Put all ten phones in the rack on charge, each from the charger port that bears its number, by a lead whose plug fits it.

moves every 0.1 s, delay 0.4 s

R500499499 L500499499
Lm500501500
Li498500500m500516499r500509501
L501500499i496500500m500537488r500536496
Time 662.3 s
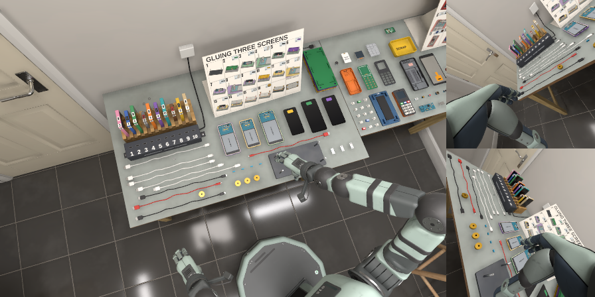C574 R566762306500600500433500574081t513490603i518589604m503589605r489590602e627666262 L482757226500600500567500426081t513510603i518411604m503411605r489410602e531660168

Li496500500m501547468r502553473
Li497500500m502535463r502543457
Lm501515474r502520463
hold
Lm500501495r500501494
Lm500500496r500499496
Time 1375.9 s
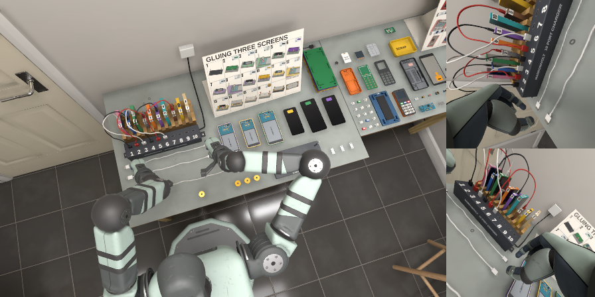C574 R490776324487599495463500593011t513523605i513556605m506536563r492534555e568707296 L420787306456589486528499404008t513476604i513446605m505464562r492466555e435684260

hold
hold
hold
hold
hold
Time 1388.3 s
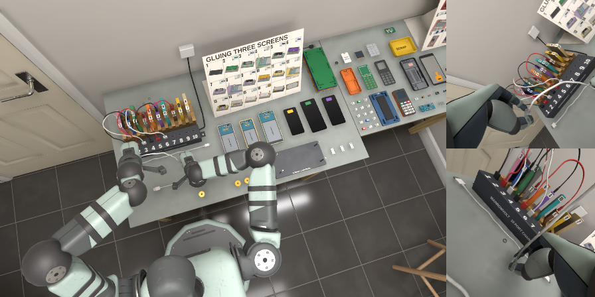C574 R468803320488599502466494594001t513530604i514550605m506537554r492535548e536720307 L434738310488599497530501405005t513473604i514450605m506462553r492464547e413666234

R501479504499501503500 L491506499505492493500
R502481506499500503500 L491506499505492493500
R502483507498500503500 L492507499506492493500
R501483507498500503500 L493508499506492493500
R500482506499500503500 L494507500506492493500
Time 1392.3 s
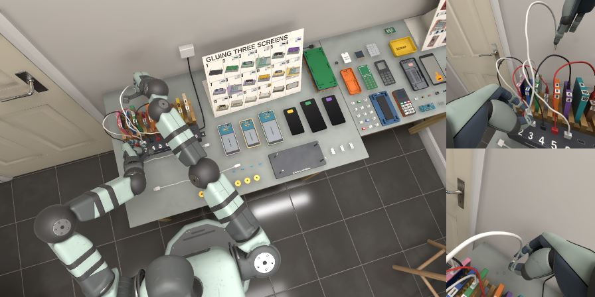C574 R429741372461592492472497596001t513530605i514550605m506538553r492536547e493713292 L430765329530579554588500452005t513473604i514450605m506462553r492464547e405686255

R501517498e503499504 L500508498
R503507498e503493503 L500503498
R504504496e501500502
R503499497500500500500e499502501 L501499499
hold
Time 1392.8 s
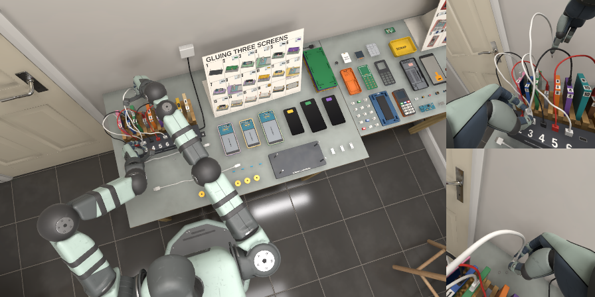C574 R426752374462592491472498596001t513530605i514549605m506538553r492536547e494721294 L429769329530579554588500452005t513473604i514450605m506462553r492464547e405688256

R502499497
hold
hold
hold
hold
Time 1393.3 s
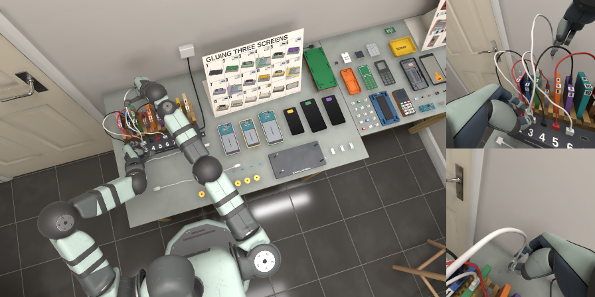C574 R426754374462592491472498596001t513530605i514549605m506538553r492536547e495718294 L429770329530579554588500452005t513473604i514450605m506462553r492464547e405688257

hold
hold
L502499499
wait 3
R503500497
R503502497 L500501498
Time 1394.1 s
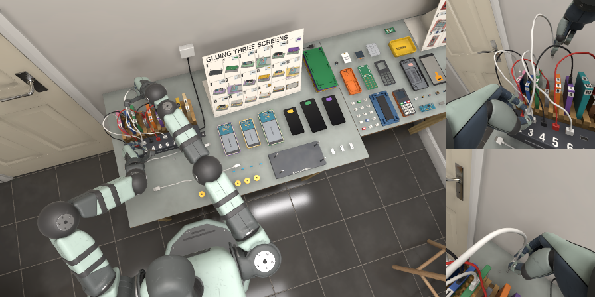C574 R426754374462592491472498596001t513530605i514549605m506538553r492536547e495718294 L430770329530579554588500452005t513473604i514450605m506462553r492464547e406688257

R504504497500500499500 L500502498
R504505496 L500503498
R503505496501500499500 L500503498t500491498i501510497
R503505496501500499500 L501503497
R503505496 L501503497
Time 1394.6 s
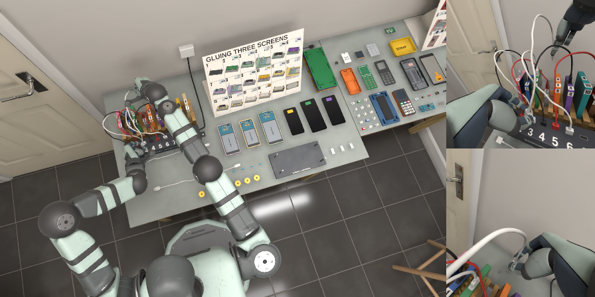C574 R427755374462592491472498596001t513530605i514549605m506538553r492536547e495717294 L429771329530579554588500452005t513473604i514450605m506462553r492464547e406688257

R503505496500500499500 L501504497
R503505496500500499500 L501504498
R502505496 L500504498
R502505495501500499500 L500503498
R502504495 L500503497
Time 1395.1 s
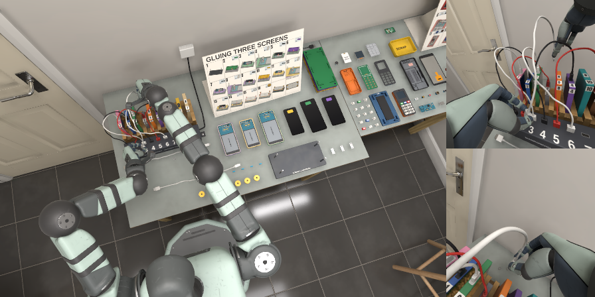C574 R427758374464593491472498596001t513530605i514549605m506538553r492536547e496715294 L429773328530579554588500452005t512474604i513450605m506462553r492464547e405689258

R503503494 L500503497
R504504493 L500503497
R504503493 L500503498
R503503493 L500503498
R502501493 L500503497
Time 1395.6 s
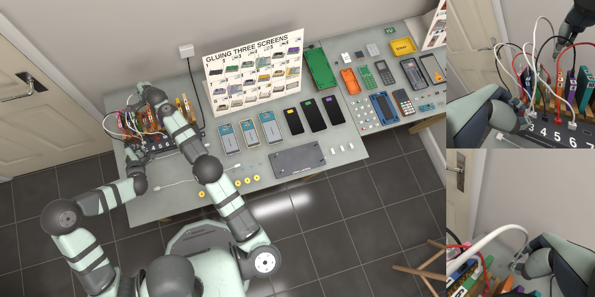C574 R428761373466594492472498596001t513530605i514549605m506538553r492536547e495713293 L429775327530579554588500452005t512474604i513450605m506462553r492464547e405690258

R503502493 L500503497
R503501492 L500503497
R504500492 L500503497
R504500493t500510497 L500503497
R504500493 L500503497
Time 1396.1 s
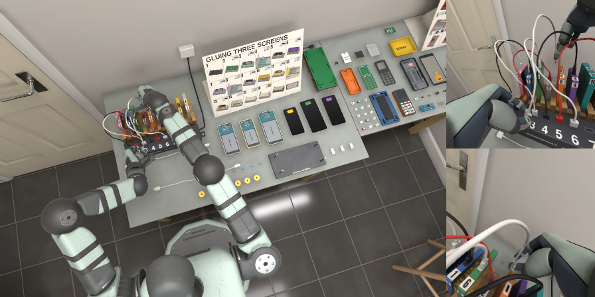C574 R429763370466594492472498596001t513530605i514549605m506538553r492536547e497707292 L428777327530579554588500452005t512474604i513450605m506462553r492464547e405691259

R503500493 L500503498
R504499493 L500503498
R504500493 L500503497t502490497
R504499494 L500503497
R505500495 L500504497
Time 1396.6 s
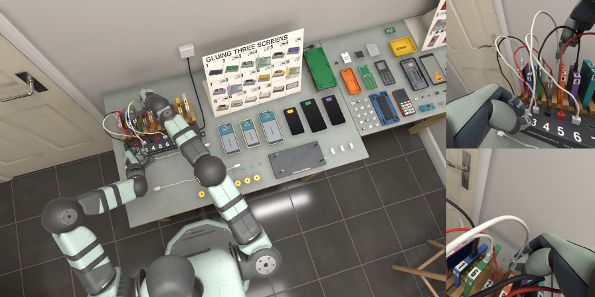C574 R430763367466594492472497596001t512530605i514550605m506538553r492536547e497702290 L428779326530579554588500452005t512474604i513450605m506462553r492464547e405692260

R505501496 L500504497
R506501497 L500504497
R506501498 L500503497
R507500499 L500502498
R506500499 L501502498
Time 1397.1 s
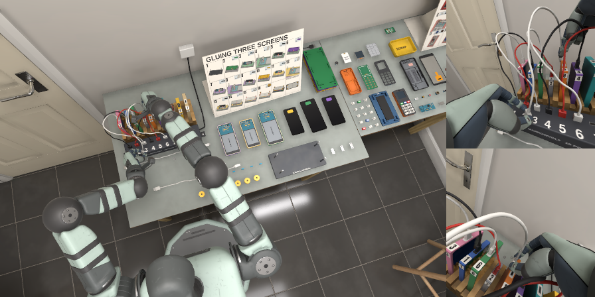C574 R432764365466594492472498596001t512530605i514550605m506538553r492537547e499699289 L428781325530579554588500452005t513473604i513450606m506462553r492464547e405694260

R505499500
L501501498
R502499499
hold
hold
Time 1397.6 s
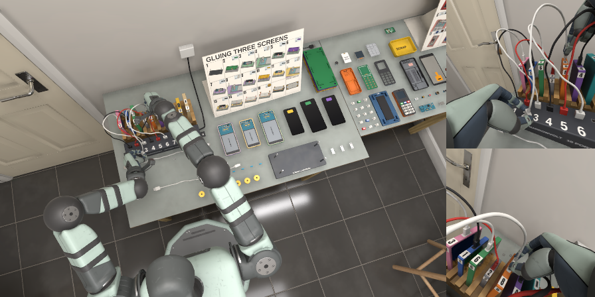C574 R434764365466594492472498596001t512530605i514550605m506538553r492537547e500697290 L427783324530579554588500452005t513473604i513450606m506462553r492464547e405695261

hold
hold
hold
R502499499
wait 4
R501500498
R500501498
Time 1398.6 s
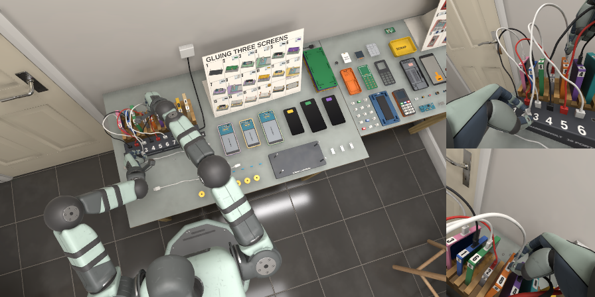C574 R435764365466594492472498596001t512530605i514550605m506538553r492537547e500697290 L427783324530579554588500452005t513473604i513450606m506462553r492464547e405695261

R500501499
R501501499
R501501499
hold
hold
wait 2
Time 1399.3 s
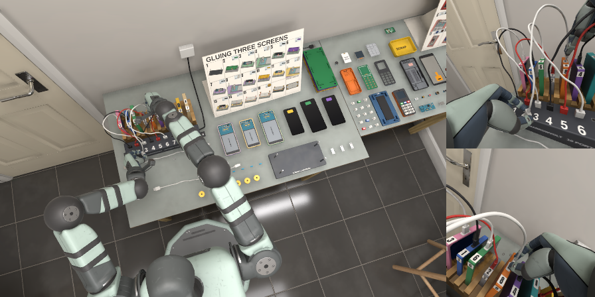C574 R435765365466594492472498596001t512530605i514550605m506538553r492537547e500697290 L427783324530579554588500452005t513473604i513450606m506462553r492464547e405695261

R501500498
R500500498
R500500498
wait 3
Lt500490497
hold
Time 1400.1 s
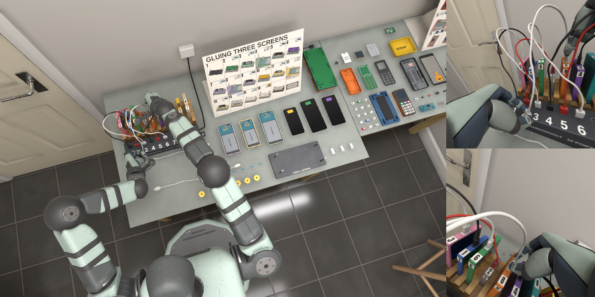C574 R434765365466594492472498596001t512530605i514550605m506538553r492537547e500698290 L427783324530579554588500452005t513473604i513450606m506462553r492464547e405695261

hold
hold
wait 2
R501500499
R501501499
hold
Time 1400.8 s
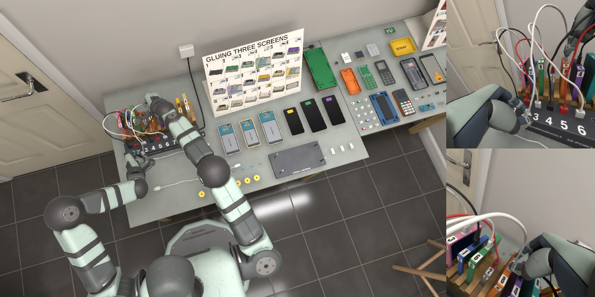C574 R434765364466594492472498596001t512530605i514550605m506538553r492537547e500698290 L427783324530579554588500452005t512473604i513450606m506462553r492464547e405695261

R501501498
R501501498
R501502498
hold
R501502499
R501499499
hold
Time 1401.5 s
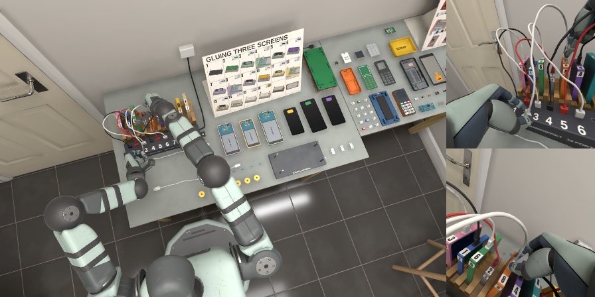C574 R434766364466594492472497596001t512530605i514550605m506538553r492537547e500698290 L427783324530579554588500452005t512473604i513450606m506462553r492464547e405695261

hold
hold
hold
hold
R500500499t502514495i502487495
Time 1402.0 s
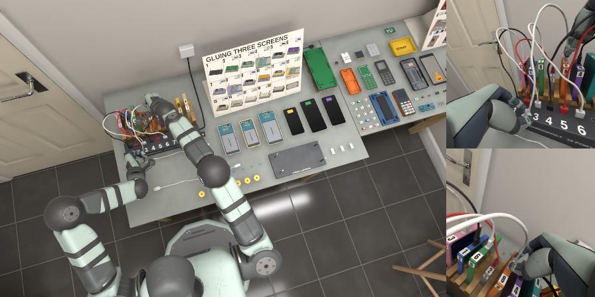C574 R434766364466594492472498596001t512530605i514550605m506538553r492537547e500698290 L427783324530579554588500452005t512473604i513450606m506462553r492464547e405695261

R500501499t502521491i503480491 Lt502491497
R500502498t503521491i504479491
R501503499
R501503499
hold
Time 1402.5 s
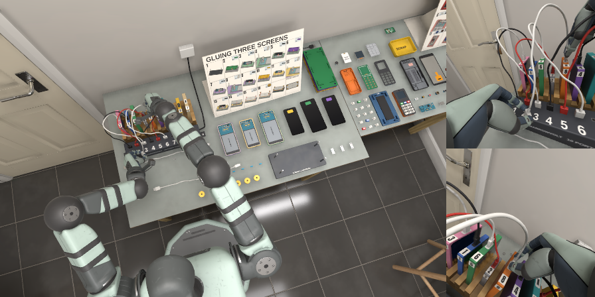C574 R434766364466594492472498596000t512531604i514549605m506538553r492537547e500698290 L427783324530579554588500452005t512473604i513450606m506462553r492464547e405695261

hold
R501504499
hold
R501504498
R501504498499500500500
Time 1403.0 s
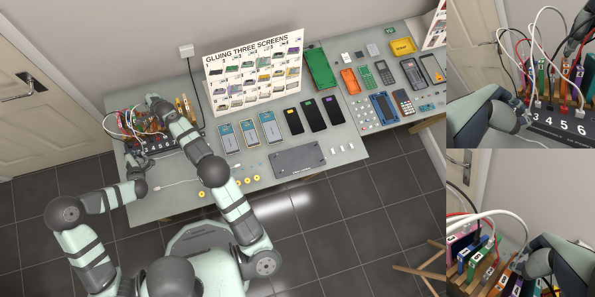C574 R434766365465594493472497596000t512532604i513550605m506538553r492537547e500698290 L427783324530579554588500452005t512473604i513450606m506462553r492464547e405695261

hold
hold
hold
Rt504525487i506473486
R501506498t504527486i506472485
hold
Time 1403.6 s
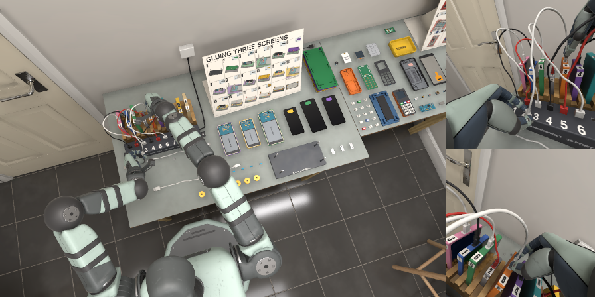C574 R434766365465593492472497596000t512532604i513550605m506538553r492537547e500698290 L427783324530579554588500452005t512473604i513450606m506462553r492464547e405695261

R501506498
R501507498
hold
hold
R501507498
R501508498
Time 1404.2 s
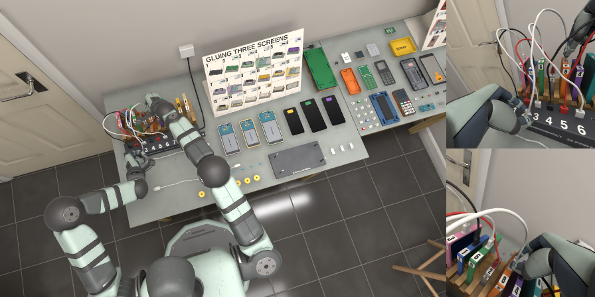C574 R434766365465593492472497596000t513533604i513550606m506538553r492537547e500699290 L427783324530579554588500452005t512473604i513450606m506462553r492464547e405695261

hold
hold
hold
hold
hold
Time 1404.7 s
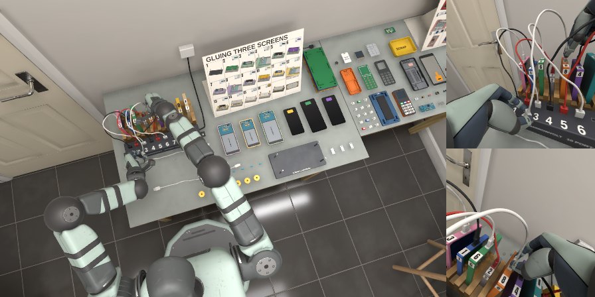C574 R434767365465593493472497596000t513533603i513551606m506538553r492537547e500699290 L427783324530579554588500452005t512473604i513450606m506462553r492464547e405695261

hold
hold
R500502498500500500500t502523489i505473487
R500504497t502519491i505476489
R500504497499500500500t501517493i504479491
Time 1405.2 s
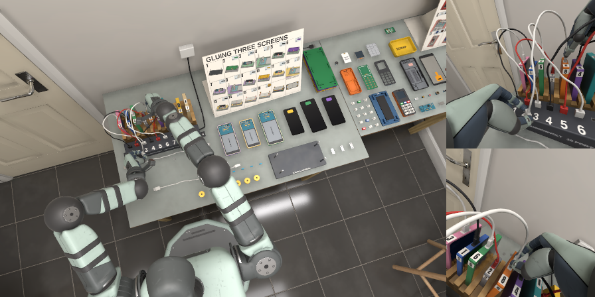C574 R434767365465593493472497596000t514534603i513551606m506538553r492537547e500699290 L427783324530579554588500452005t512473604i513450606m506462553r492464547e405695261

R501503497t501515494i503481492
R501502498t500513495i503482493
R501501498t501512496i503484494
hold
Rt501512496i503485495
Rt500511496
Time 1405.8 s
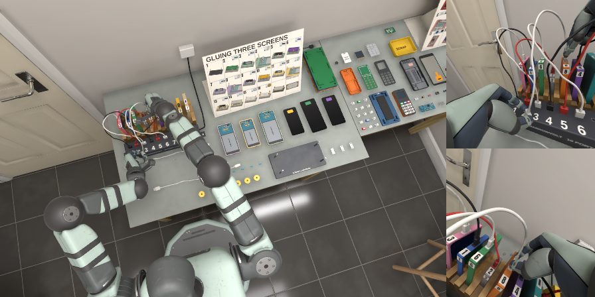C574 R434766365465593492472497596000t514533603i513551606m506538553r492537547e500699290 L427783324530579554588500452005t512473604i513450606m506462553r492464547e405695261

Ri502486495
hold
hold
hold
R501501498t501510497i502487496
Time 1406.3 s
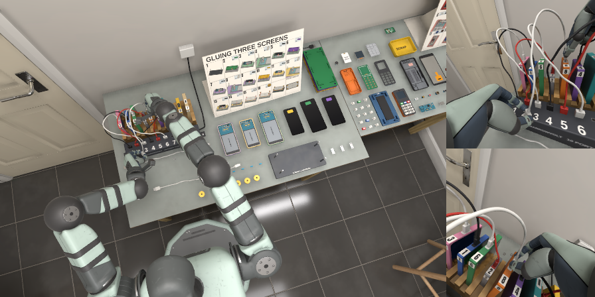C574 R434766365465593492472498596000t513532604i514551606m506538553r492537547e500698290 L427783324530579554588500452005t512473604i513450606m506462553r492464547e405695261

R501499498
R501498498
R501497499
R502497499
R502496499
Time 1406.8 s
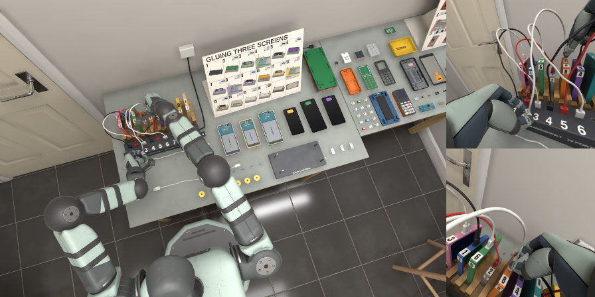C574 R434766365465593492472498596000t513532604i514551606m506538553r492537547e500698290 L427783324530579554588500452005t512473604i513450606m506462553r492464547e405695261

Ri501488496
hold
hold
hold
hold
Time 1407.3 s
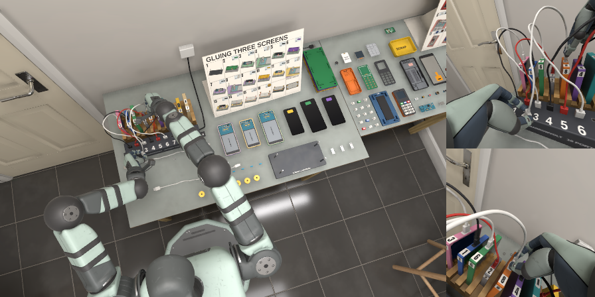C574 R434765365465593492472498596000t513531605i514550606m506538553r492537547e500698290 L427783324530579554588500452005t512473604i513450606m506462553r492464547e405695261

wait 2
L496499499500501500500
L491498499500502500500
L484497500500503500500
L480498501500504500500
L476498503500505500500
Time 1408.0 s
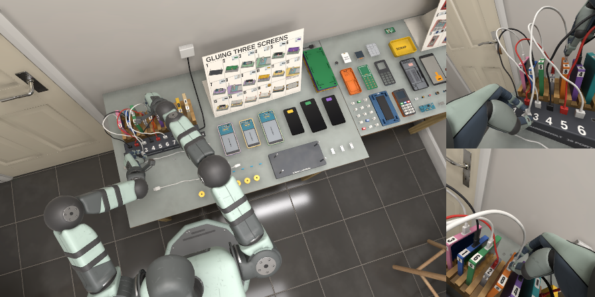C574 R434765365465593492472498596000t513531605i513550606m506538553r492537547e500698290 L427783324530579554588500452005t512473604i513450606m506462553r492464547e404695261

L474498504500505500500
L474498505500506500500
L476499506500507500500
L477502508500509500500
L478504511500511500500
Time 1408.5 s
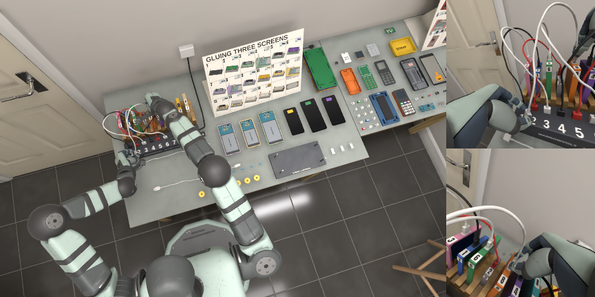C574 R434765365465593492472498596000t513531605i513550606m506538553r492537547e500698290 L419782325533579552585500447005t512473604i513450606m506462553r492464547e394695254

L479505512500511500500
L482505512501510500500t501491498
L487504510501508500500
L491503507500506500500
L496501504
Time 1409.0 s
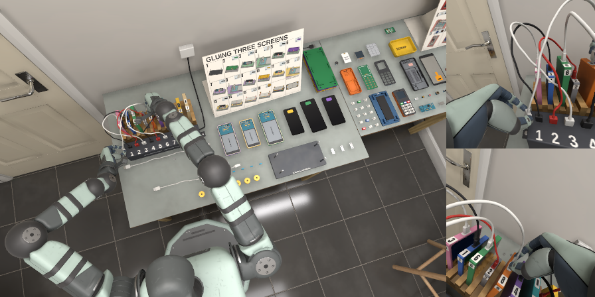C574 R434765364465593492472498596000t513531605i513550606m506538553r492537547e500698290 L405783329541579546575500434005t512473604i513450606m506462553r492464547e379700243

L499500501500501501500i501510496
hold
hold
hold
hold
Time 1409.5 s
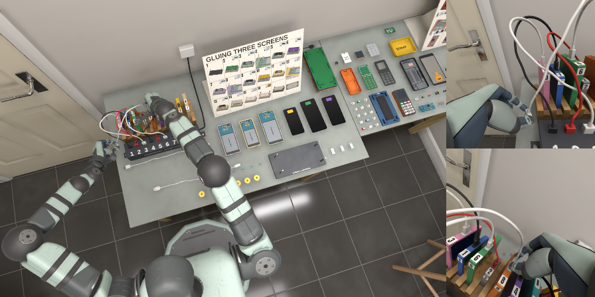C574 R434765365465593492472498596000t513531605i513550606m506538553r492537547e500697290 L399785334546579542568500426005t512474604i513450605m506462553r492464547e377703243

R501500499501501500500
R501500498502502500500
R501499498503502500500
R501499498503502500500
R501499498503503500500
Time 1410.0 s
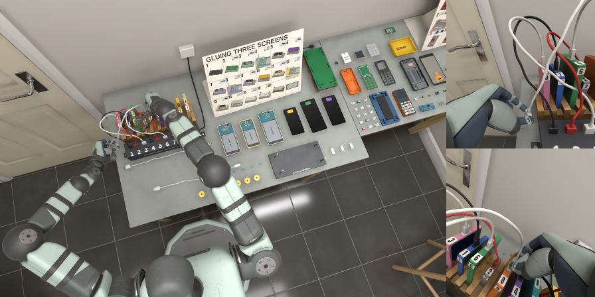C574 R434765365465593492472498596000t513531605i513550606m506538553r492537547e500697290 L399785334545579542568500426005t512474605i513450605m506462553r492464547e377703243

R501499499503503500500
hold
hold
hold
hold
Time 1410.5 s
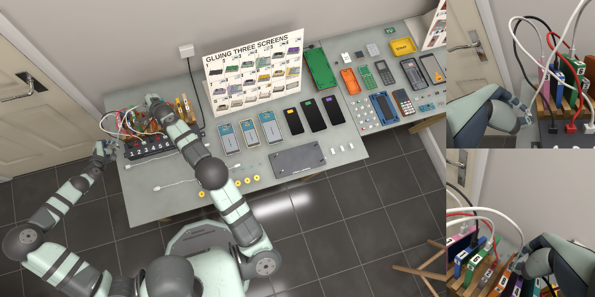C574 R434765364465594499477493597000t513531605i513550606m506538553r492537547e498696288 L399785334545579542568500426005t512474605i513450605m506462553r492464547e377703243

hold
R502500498
hold
hold
hold
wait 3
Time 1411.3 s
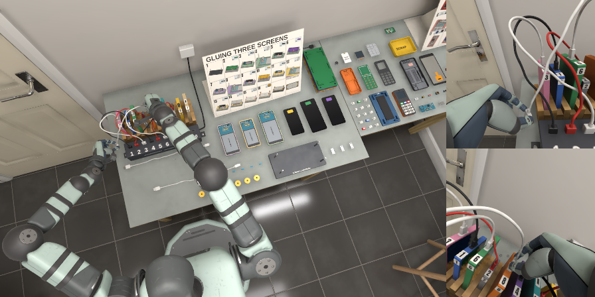C574 R434765364465594499477492597000t513531605i513550606m506538553r492537547e498696287 L399785334545579542568500426005t512474605i513450605m506462553r492464547e377703243

R501500499t502516494i503483493
R501501499t502519493i503480492
R501503499t502519492
R502503499
R502504499
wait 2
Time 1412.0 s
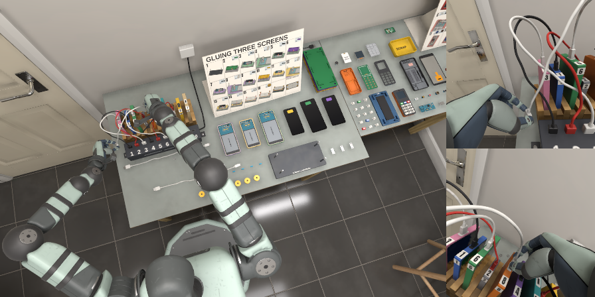C574 R434766364465594499477492597000t512532604i516549606m506538553r492537547e498696288 L399785334545579542568500426005t512474605i513450605m506462553r492464547e377703243

Lt500489497
R501504500
hold
hold
hold
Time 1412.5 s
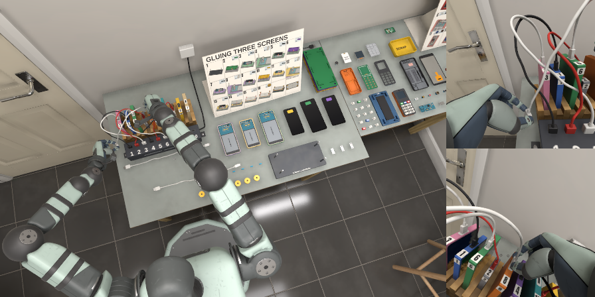C574 R434766364465594499477492597000t510533604i517549606m506538553r492537547e498696288 L399785334545579542568500426005t512474605i513450605m506462553r492464547e377703243

R501501499t504515495i499483493
R502501499t504512496i499486494
R502501499t504511496i499487495
R502500499t504511497i500488496 Lt503489497i502509497
R502499499t503510497i500489496
